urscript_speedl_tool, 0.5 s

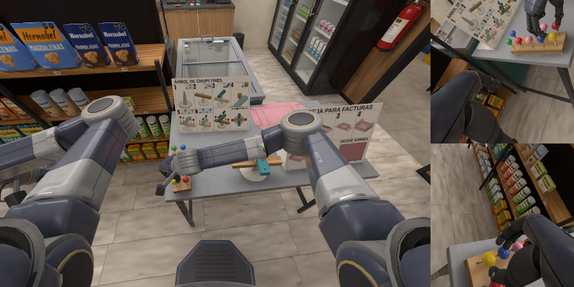R -172 586 281, 0 100 0, -82 0 57, 35, tips 15 22 124, 23 72 125, 6 72 125, -10 40 66, -22 39 59. L -437 499 226, 0 100 -1, -55 -1 -83, 96, tips 15 12 123, 21 -106 124, 4 -106 125, -13 -107 122, -28 -104 102. Base. Head 0 52. Camera 1521, 0 79 61, 100 0 0

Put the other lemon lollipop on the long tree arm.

speedl(in_tool([0.001, -0.001, 0.051, 0.00, 0.00, 0.00]), a=5) # right
rq_move(163) # right
set_thumb([0.000, 0.000, 0.000]) # right
set_index([0.000, 0.000, 0.000]) # right
set_middle([0.000, 0.000, 0.000]) # right
set_ring([0.000, 0.000, 0.000]) # right
set_little([0.000, 0.000, 0.000]) # right
speedl(in_tool([0.000, 0.000, 0.000, 0.00, 0.00, 0.00]), a=5) # left
rq_move(0) # left
set_thumb([0.000, 0.000, 0.000]) # left
set_index([0.000, 0.000, 0.000]) # left
set_middle([0.000, 0.000, 0.000]) # left
set_ring([0.000, 0.000, 0.000]) # left
set_little([0.000, 0.000, 0.000]) # left
set_base([0.000, 0.000, 0.000])
set_head([0.00, 0.00])
